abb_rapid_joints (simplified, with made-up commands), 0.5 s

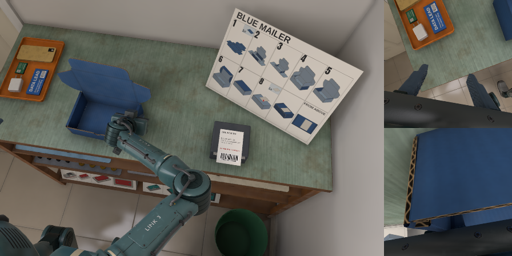R joints 68 33 -98 92 27 -61 83, 574 -142 24, 64 -2 -77, 2 100 -1, 9. L joints 113 64 -124 126 -113 63 33, 442 266 164, 41 1 -91, -52 -82 -24, 73. Torso joints 417. Base. Camera 156 -402 984, 40 7 -92, 19 -98 1
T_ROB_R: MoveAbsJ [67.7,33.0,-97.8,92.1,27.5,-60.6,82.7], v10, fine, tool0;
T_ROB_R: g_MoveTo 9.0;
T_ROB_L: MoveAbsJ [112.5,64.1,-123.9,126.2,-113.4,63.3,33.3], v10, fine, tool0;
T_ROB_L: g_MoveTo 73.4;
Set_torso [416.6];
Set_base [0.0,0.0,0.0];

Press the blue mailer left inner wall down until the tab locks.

T_ROB_R: MoveAbsJ [68.0,32.5,-97.5,91.1,28.0,-60.6,82.4], v20, fine, tool0;
T_ROB_R: g_MoveTo 24.0;
T_ROB_L: MoveAbsJ [113.9,77.4,-121.6,118.4,-102.9,70.5,-6.5], v300, fine, tool0;
T_ROB_L: g_MoveTo 85.3;
Set_base [0.1,0.1,0.0];
